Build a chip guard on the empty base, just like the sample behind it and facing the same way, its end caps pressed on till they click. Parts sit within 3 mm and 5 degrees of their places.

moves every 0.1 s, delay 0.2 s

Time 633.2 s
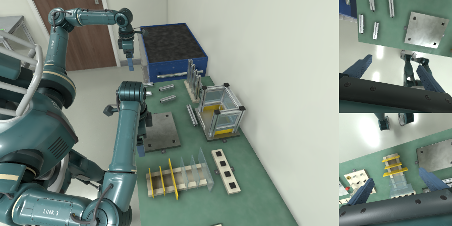C546 R476639350501600500485500599110e468617283 L454632461500600500515500401110e379585474

hold
L501501499499500499500
L504504496496501497500
L509508492492503492500e495509507
L515511486487505487500e491515510
L520512479481506483500e489523514
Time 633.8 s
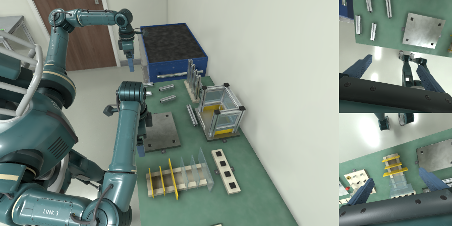C546 R476639350501600500485500599110e468617283 L455633460504600495514495401110e379586475

L524510473478506479500e488529516
L527503470476504476500e487533516
L527496469475503474500e488537516
L525489471476501474500e489538514
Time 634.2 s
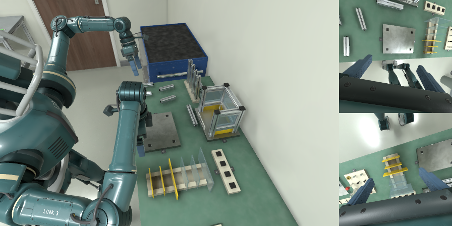C546 R476639351501600500485500599110e468617283 L464637450530590467501465406110e375595480

L523484475477499476500e492536511
L519482481480498479500e494532508
L514484486484497483500e496529506
L509488491489498489500e498521504
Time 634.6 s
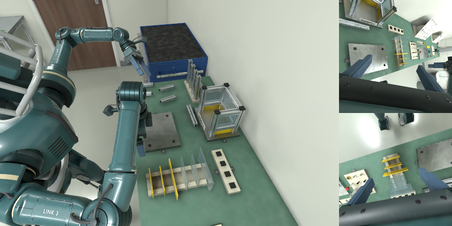C546 R476639351501600500485500599110e468617283 L475632439557557441482438423110e370610486

L504493496494499494500e499512502
Le498505501
hold
hold
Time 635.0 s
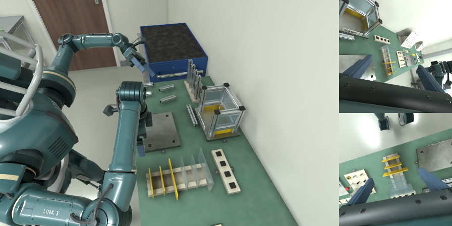C546 R476639351501600500485500599110e468617283 L478628436566539436475431432110e369619488

hold
L501500501
L501501504500499500500
L501502509499498500500
L502504514499498501500
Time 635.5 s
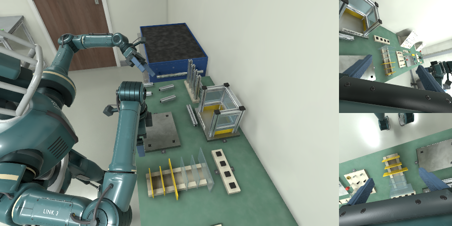C546 R476639350501600500485500599110e468617283 L478628437566539436475432432110e369619488

L503506518499497501500
L504508521499496501500
L505511524498496502500
L506516524498496503500e505521501
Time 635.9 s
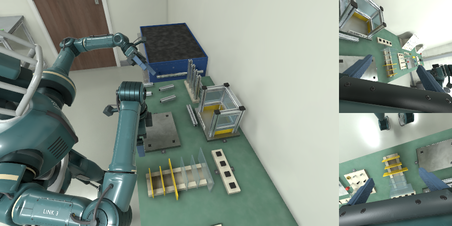C546 R476639350501600500485500599110e468617283 L479630443569539438478430432110e369625488

L508520523498497504500e508525500
L511523520498497506500e513529499
L514527515498498507500e520531497
L517530508499499508500e526531495
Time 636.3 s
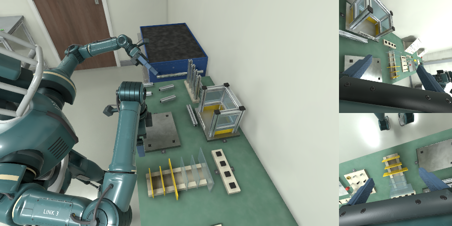C546 R476639350501600500485500599110e468617283 L482637454570540441486427433110e371635489

L520532501500500509500
L523532494501502510500
L526530487503503511500
L528527480505504512500
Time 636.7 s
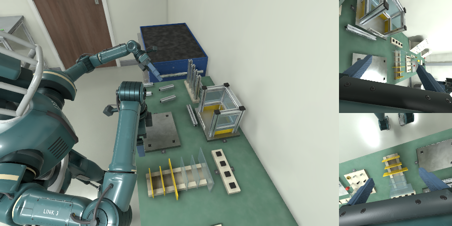C546 R476639351501600500485500599110e468617283 L489651457565548440496424435110e382649487

L528523474507505512500
L527518471510505512500
L526512470512505511500
L524506471514504511500
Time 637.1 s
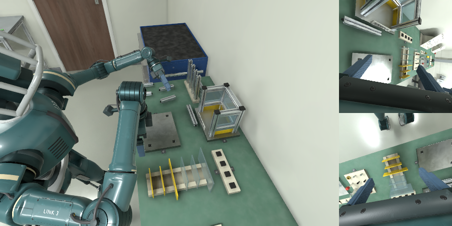C546 R476639351501600500485500599110e468617283 L502663448550563441504430429110e402655480

L521501473517503510500
L519495476519502508500
L517492480519501506500e533473477
L515490485519501505500
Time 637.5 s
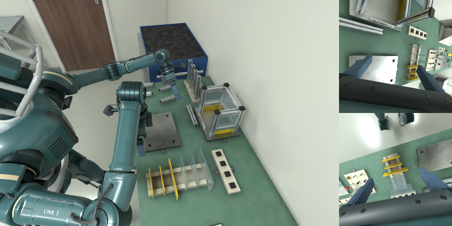C546 R476639351501600500485500599110e468617283 L512666435534582454510449415110e423650470

L512488489520500504500
L510487492519499503500
L509486495517498502500
L507486497515498501500
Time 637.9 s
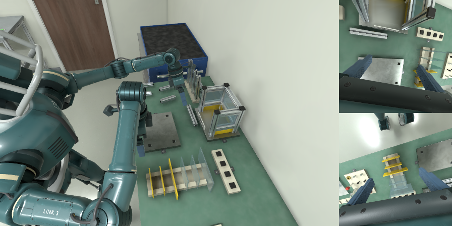C546 R476639350501600500485500599110e468617283 L518661429526595480512477404110e437638459

Re500500500 L504488498512499501500e508482488
L503491500508499500500
L502494500505499500500
hold
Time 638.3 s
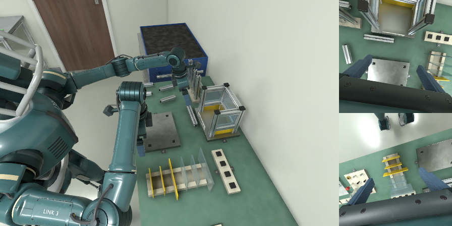C546 R476639350501600500485500599110e468617283 L521656428524597501514497401110e443630451

L500500500
hold
hold
hold
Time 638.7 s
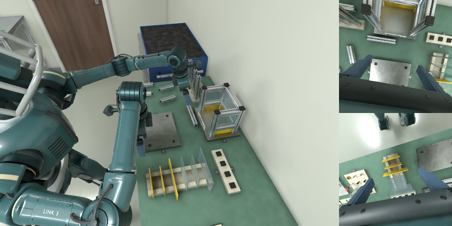C546 R476639350501600500485500599110e468617283 L521655428524597504515500401110e443628450

B502503501
B505508502
B508513502
B511519503
B514524505
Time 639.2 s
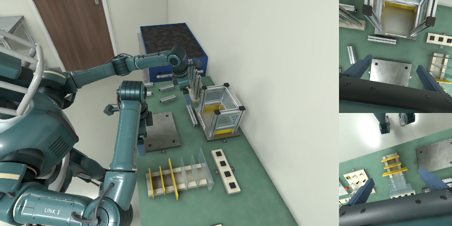C546 R477639352501600500484500599110e469617285 L522655430524597504515500401110e444628452

B517528506
B519531507
B520533507
B521534507
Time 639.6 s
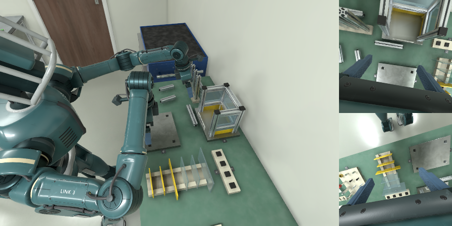C546 R481639364501600500483500599110e474617297 L525655443524597504517500401110e447628464

B521535507
B521535507
B520534507
B518531506
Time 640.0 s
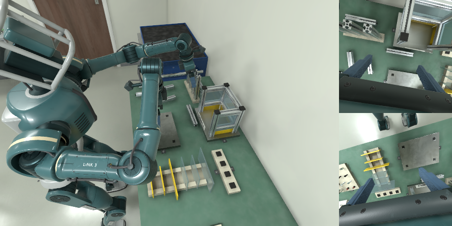C546 R488639383501600500481500598110e482617315 L530655462524597504519500402110e451628482

B516527506
B514523505
B511518504
B508513502
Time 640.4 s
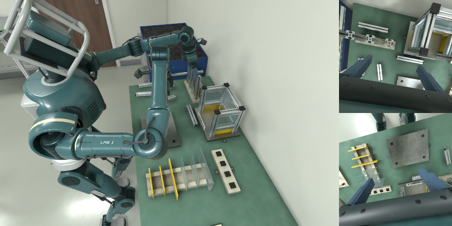C546 R493639401501600500479500598110e489617333 L534655481523597505521500402110e455628498

B505507501
hold
hold
hold
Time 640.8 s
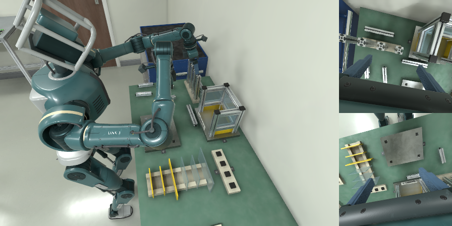C546 R496639409501600500478500598110e492617340 L535655489523597505521500402110e456628505

hold
hold
R500506494500505500496e498498490 L511509500499500500460
R499512487501510501489e496496481 L521517499499499501460
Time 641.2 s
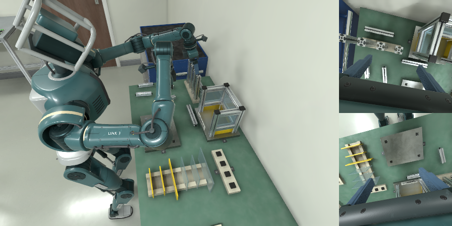C546 R496639408501600500478500598110e492617340 L535655488523597505521500402110e456628505

R499517482501514501500e493494472 L520522498500499501460
R498521478501517502492e490492468 L515521498500500500460
R498522477501518502500e488492467 L507513500500500500464
R498522477501518502493e488497469
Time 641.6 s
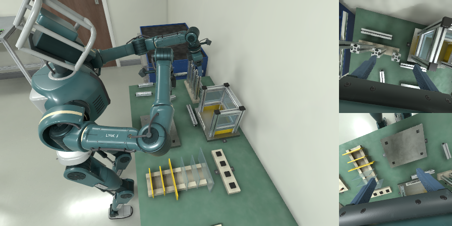C546 R495643403500600501491499600099e490615333 L542661488522597504522499403086e460629500

R498522478501518501500 L500500500500500499500
R498522477501519501493
R498523477501519502500
R498523477501518502493
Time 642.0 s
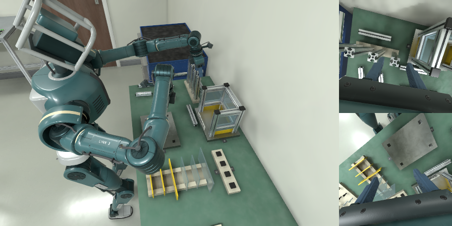C546 R495653394498600503519497598085e485614319 L544664488523597504522499403050e460630498

R498523477501518502500
R498522478501518501493
R498522478501518501500
R498522478501518502493
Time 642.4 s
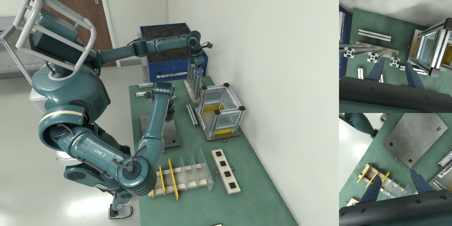C546 R494664383497600506547496588071e480620307 L544664488523597504522499403050e460630498

R499522477501518502500
R499522477501518502493
R498522478501518501500
R498523478501518501493
